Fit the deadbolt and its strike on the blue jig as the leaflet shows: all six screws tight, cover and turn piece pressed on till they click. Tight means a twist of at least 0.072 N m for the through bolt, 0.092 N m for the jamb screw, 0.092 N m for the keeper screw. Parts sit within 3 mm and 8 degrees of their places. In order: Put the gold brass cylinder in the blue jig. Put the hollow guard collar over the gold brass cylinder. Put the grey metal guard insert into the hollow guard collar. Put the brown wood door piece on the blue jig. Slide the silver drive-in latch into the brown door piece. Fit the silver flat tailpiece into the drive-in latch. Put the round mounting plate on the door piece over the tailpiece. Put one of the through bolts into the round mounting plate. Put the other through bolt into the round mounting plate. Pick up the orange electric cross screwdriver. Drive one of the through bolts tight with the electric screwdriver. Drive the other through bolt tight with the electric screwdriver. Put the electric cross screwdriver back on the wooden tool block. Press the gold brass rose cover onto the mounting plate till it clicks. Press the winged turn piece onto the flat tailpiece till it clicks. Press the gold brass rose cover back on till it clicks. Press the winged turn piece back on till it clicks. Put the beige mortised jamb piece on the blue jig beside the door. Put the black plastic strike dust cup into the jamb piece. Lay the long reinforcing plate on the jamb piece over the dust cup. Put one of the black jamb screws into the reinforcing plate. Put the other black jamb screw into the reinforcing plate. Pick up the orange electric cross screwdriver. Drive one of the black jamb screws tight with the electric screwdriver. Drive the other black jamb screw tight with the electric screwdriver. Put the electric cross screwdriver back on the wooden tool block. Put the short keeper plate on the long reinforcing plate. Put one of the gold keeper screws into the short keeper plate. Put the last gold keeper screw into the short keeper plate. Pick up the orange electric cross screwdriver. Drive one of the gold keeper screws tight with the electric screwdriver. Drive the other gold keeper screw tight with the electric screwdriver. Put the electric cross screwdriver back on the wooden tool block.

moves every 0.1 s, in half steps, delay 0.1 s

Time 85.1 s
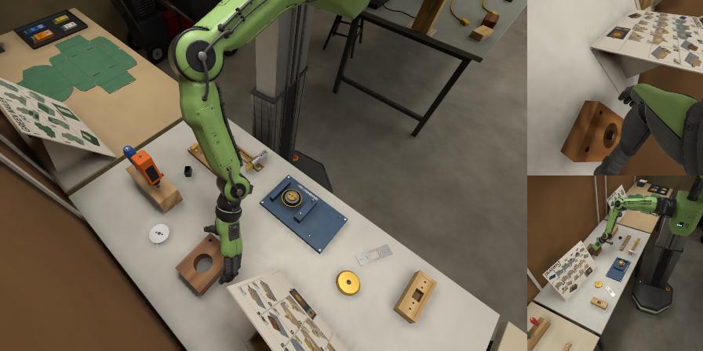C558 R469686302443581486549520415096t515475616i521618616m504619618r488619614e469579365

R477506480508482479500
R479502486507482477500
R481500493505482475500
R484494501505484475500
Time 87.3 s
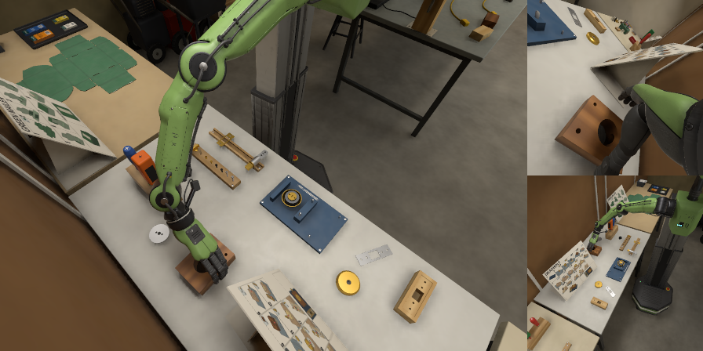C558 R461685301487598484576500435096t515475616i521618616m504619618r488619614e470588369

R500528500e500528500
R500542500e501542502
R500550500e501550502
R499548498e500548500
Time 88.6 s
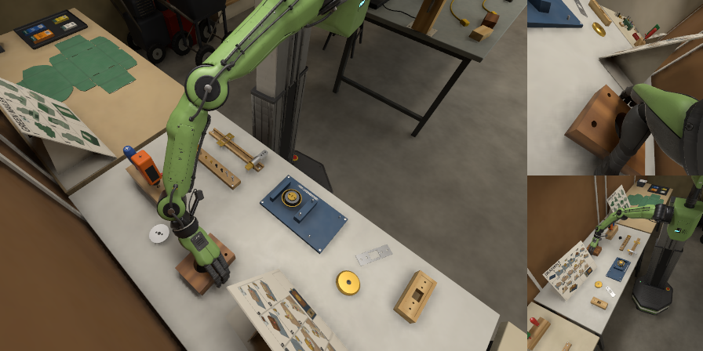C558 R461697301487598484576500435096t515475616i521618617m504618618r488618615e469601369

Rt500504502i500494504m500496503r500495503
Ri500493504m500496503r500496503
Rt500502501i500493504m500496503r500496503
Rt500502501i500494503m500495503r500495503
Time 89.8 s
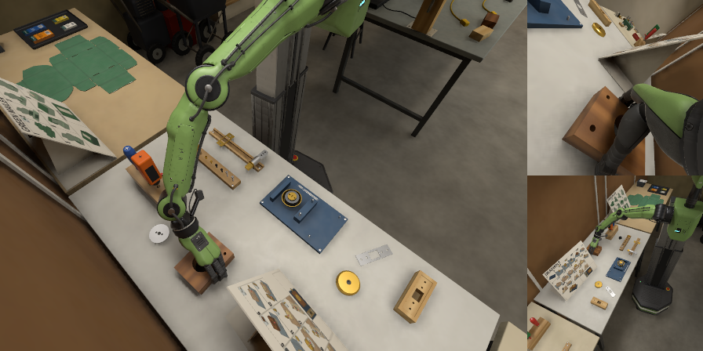C558 R462697300487598484576500435096t515480619i521608623m504599625r487599621e470601369

Rm500495500r500495500
R498494501t500514504i500492502m500497500r500499500e500492500
R498478501t500529506i500484504m500494500e500478500
R500460500t500541506i499478505m500489500e499460498
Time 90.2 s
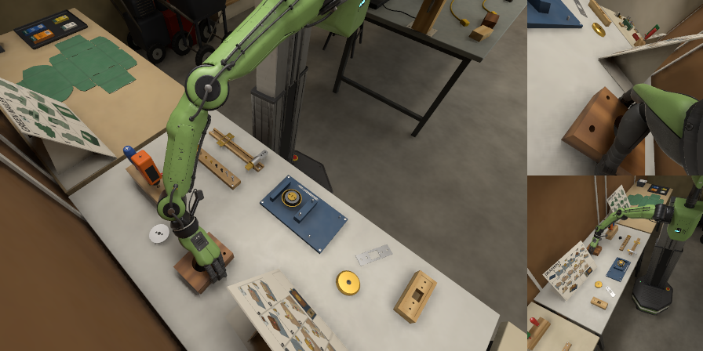C558 R461696301487598485576500435096t515483620i521605624m504596625r487596621e469599369

R503446501t499536504i499478505m500487500r500494501e499450498
R503442501t499534503m500484499r501489501e499446496
R503446503i500484503e499450498
R501458504t499535503m500484499e501458502
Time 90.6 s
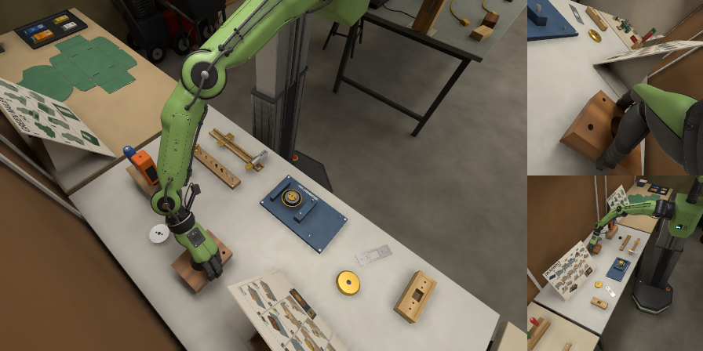C558 R461687300487598485577500436095t516488622i520599626m504597626r487595622e469591369

R501476502m500483499r500502500
hold
hold
Rt497532502i500482503m500481498r500500501
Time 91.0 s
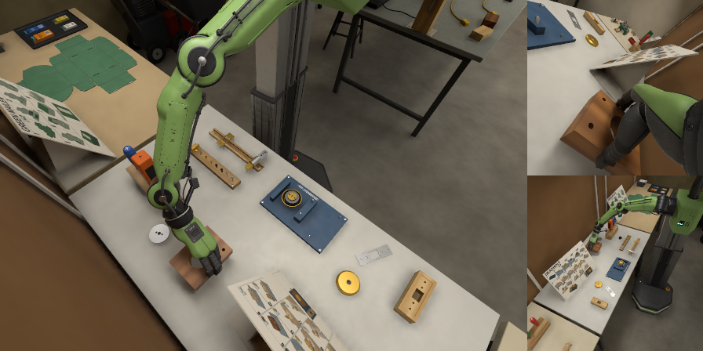C558 R461682301487598485576500435095t516489623i520601626m505598626r488593622e469585369

hold
R501496502m500480498r500497500
Rt497531502r500494500
hold
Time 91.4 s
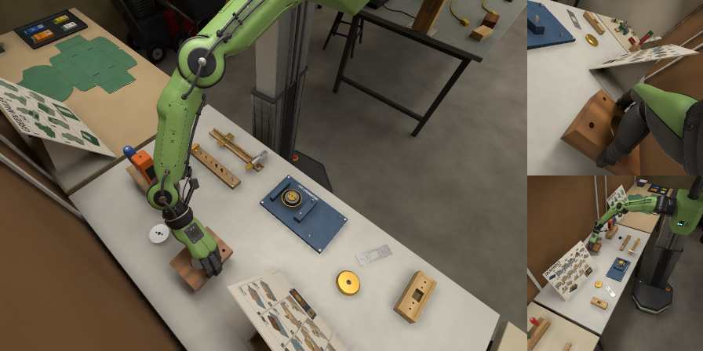C558 R461682300487598485576500436095t516490623i520601626m505599626r487594622e469585369

Ri501482503r500498500
hold
hold
Rt496530502m500479498r500499501
R501504502
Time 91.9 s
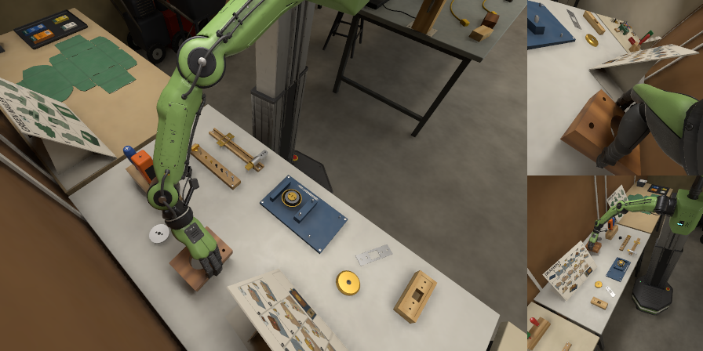C558 R461682300487598485576500436095t515490623i521601626m505599626r487593622e469585369

R501518502r500497501e500520500
R500536500r501493500e500536500
R499548498e500548500
R499546498e500548500
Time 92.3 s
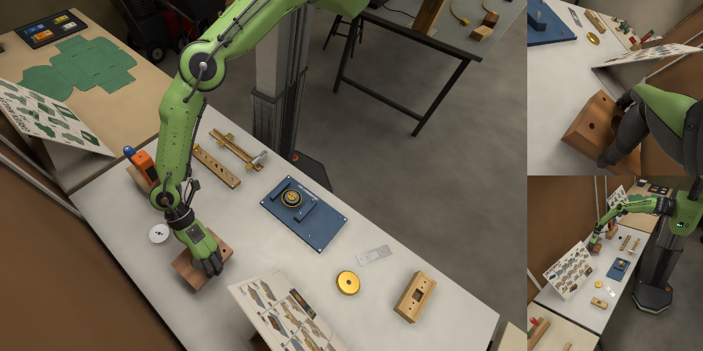C558 R461687301487598484576500435095t514490623i521601626m505599626r488593622e469592369

R499536498t497529502r500496501e499540498
R500518500
Rt502535502i499481503m499485499r500502500
R501510502r500499500
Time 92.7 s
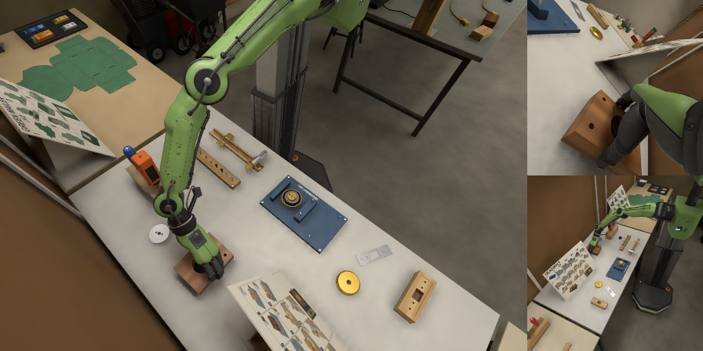C558 R461693300487598483577499436095t514490623i521601626m505599626r487594622e470598369

hold
Ri500479503m500483499r500501501
R501510504t499530503i500481504m500485500
Rt500513502i500492502m500493500r501500500
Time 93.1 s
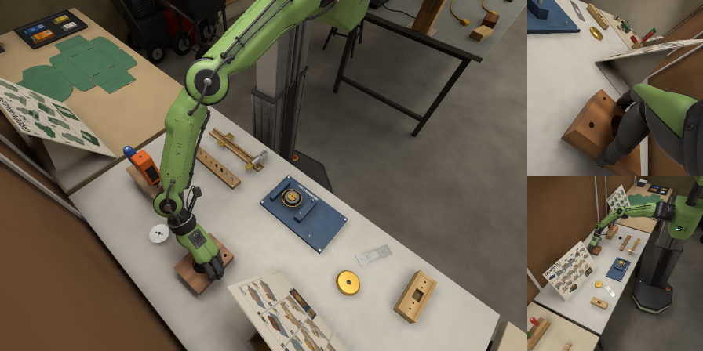C558 R461693300488598483577498436095t516491623i520602625m504600625r487595621e470598369

Rt500499500i500499500m500501500r501500500
Rt500498500i500501500m500502500r500502500
Rt500498500i500502500m500503501r500503500
Rt500499500i500503499m500504500r500505501
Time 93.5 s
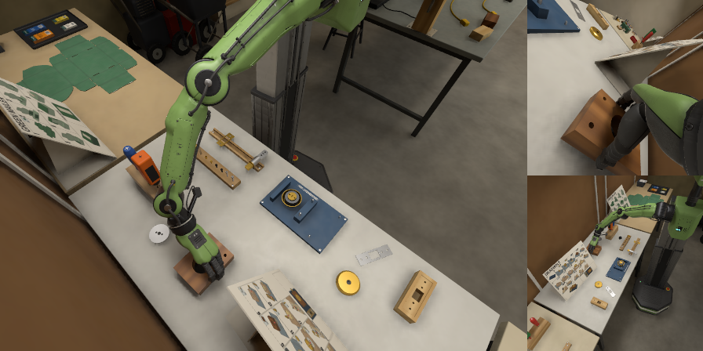C558 R461693300488598482577498436096t516486622i520604625m504602625r487594620e470599369

Rt500495497i500508495m500509497r500518499
Rt500492496i501511494r500521497
Rt499493496i501508495m500506497r501518496
R501498502t501499499i500501500r501504498
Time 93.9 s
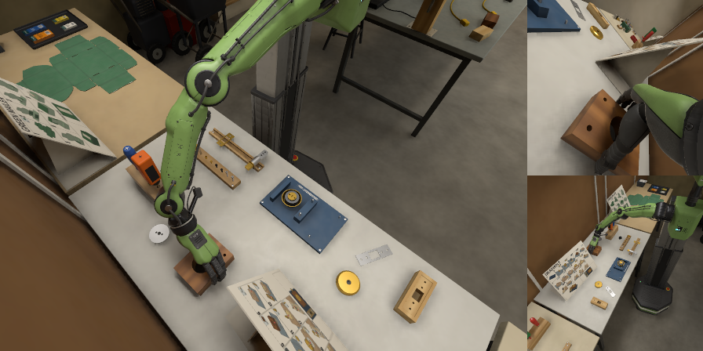C558 R461694300487598484576499436096t516480619i521613620m504611623r487613619e470598369

Rt501503501r500498500
hold
Rr500498501
Rt499501500
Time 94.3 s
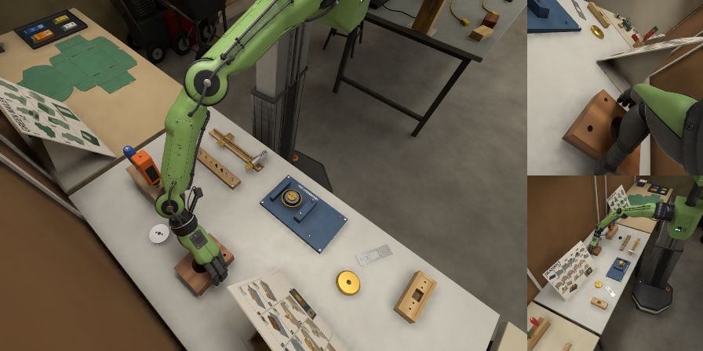C558 R461694301487598484576500435096t516482620i521612621m504612622r487613618e470598369

hold
Rt499500500
hold
hold
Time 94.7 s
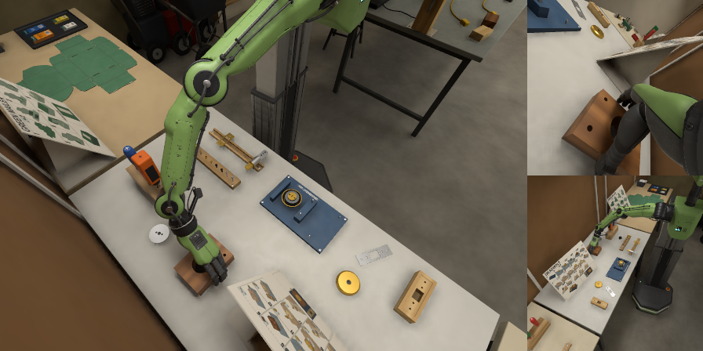C558 R461694301487598484576500435096t515482620i521612621m504612622r488612619e470598369

hold
R500502500
R500510500e500510500
R500520500e500520500
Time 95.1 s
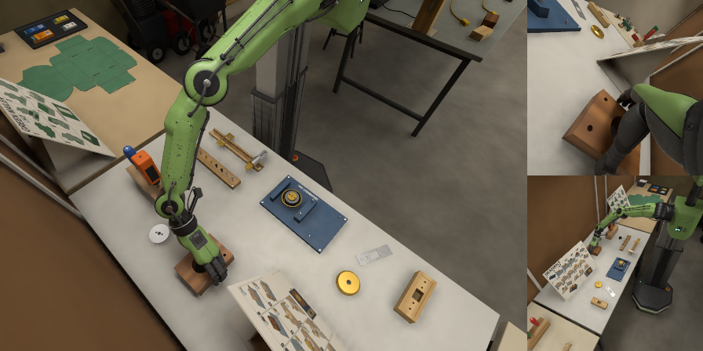C558 R461694301487598484576500435096t515482620i521612621m504612622r488612619e469598369

R500520500
R500510500
R500502500
hold
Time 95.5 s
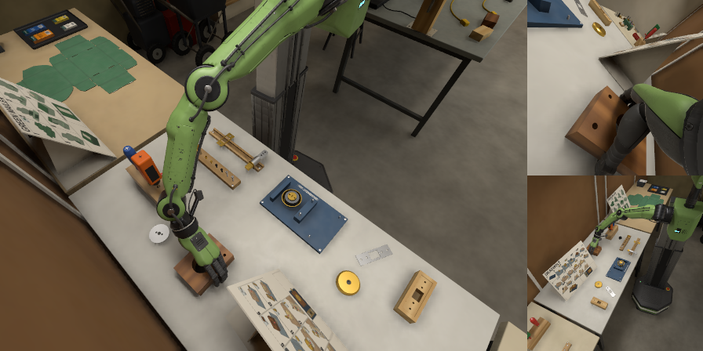C558 R461698300487598484576500435096t515482620i521612621m504612622r488612619e469601369

hold
hold
Rt500504502i500494503m500496502r500495502
Rt500505503i500493503m500495503r500495503
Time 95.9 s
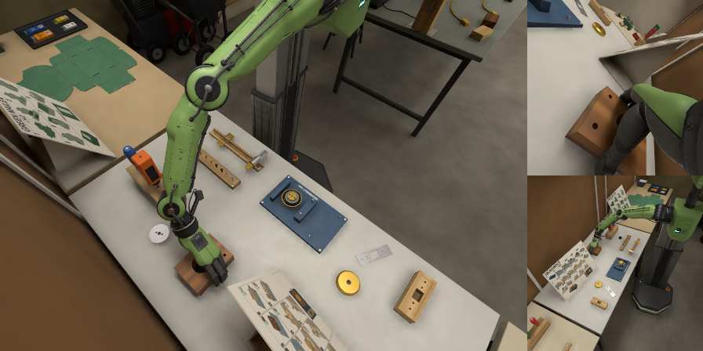C558 R461698301487598484576500435096t515482620i521611622m504612622r488611619e470601369

Rt500502501i500493503r500495503
Rt500501500i500499501m500495502r500496501
Rm500495500r500494500
Rm500495500
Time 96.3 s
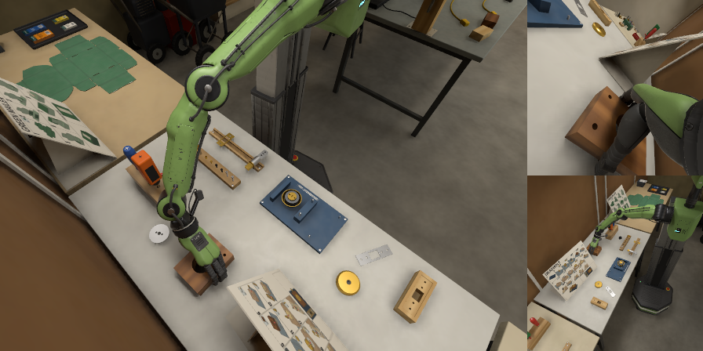C558 R461697300487598484576500435096t515481620i521610622m504605625r488604622e470601369

Rm500495500r500495500
Rm500494500r500495500
Rm500494500r500495500
Rm500494500r500495500
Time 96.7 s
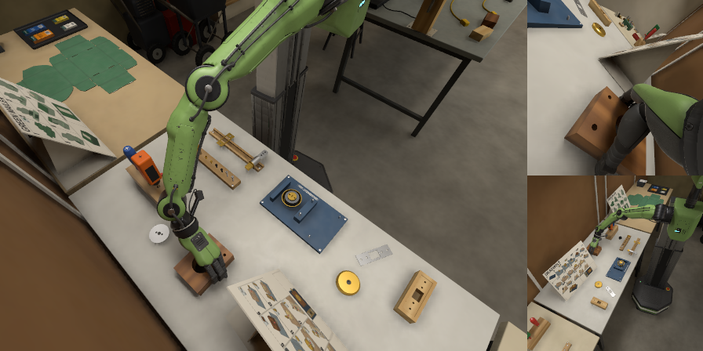C558 R462697300487598484576500435096t515481620i521610623m504599625r488599621e470601369

Rt500508503i500493503m500498501r500499500
Rt500523506i500485505m500495501r500497501
Rt501537505i500478505m500490500r500496501
Rt501540504i500476505m500487499r500493501
Rt501537504i500474506
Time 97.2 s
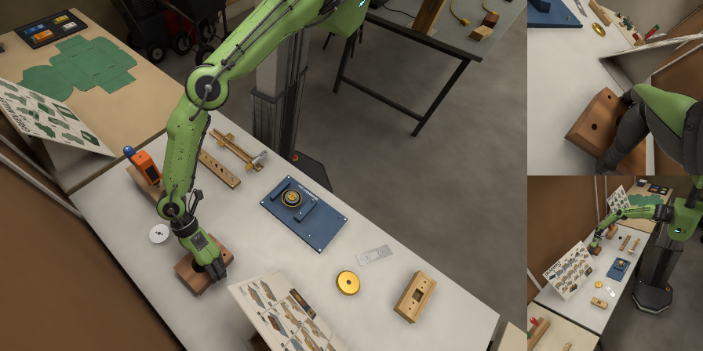C558 R461697301487598484576500435096t515487622i521609623m504598625r488598622e469601369

Rt500534503i500474506m500486499
Rm500486500
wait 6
Rt498535503i500472507
hold
hold
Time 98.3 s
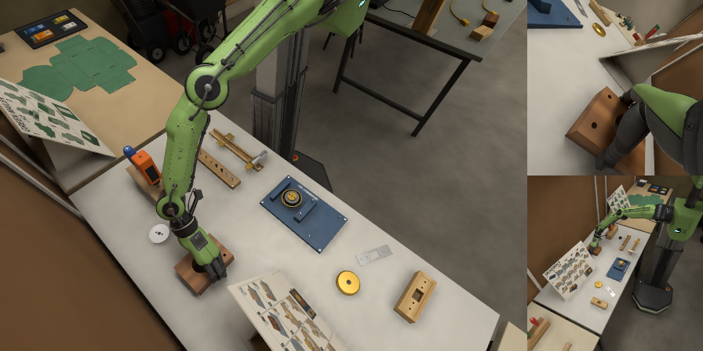C558 R461697301487598485576500436096t516488622i521610622m504599626r488599622e469601369

hold
hold
hold
Rt497533503i500472507
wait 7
Rt496534503i500472506r501492501
hold
hold
Rt497532503m500483500
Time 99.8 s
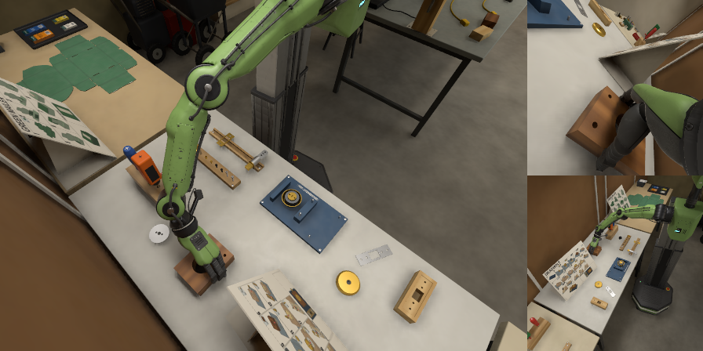C558 R461697301487598484576500435096t515487622i520608623m504601625r488601622e469601369

hold
hold
hold
hold
Rt497531503r500490502
hold
hold
hold
hold
hold
Rt496530503m500482500r501491501
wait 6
Rt498514503i500486504m500491500r500495501
Rt501500500i500499500m500499500r500500501
Rt500499500i500501499m500501500r500501500
Rt500499499i500502498m500502500r500502500
Rt500499500i500504498m500504500r500504500
Rt500497498i500508495m500509497r500509497
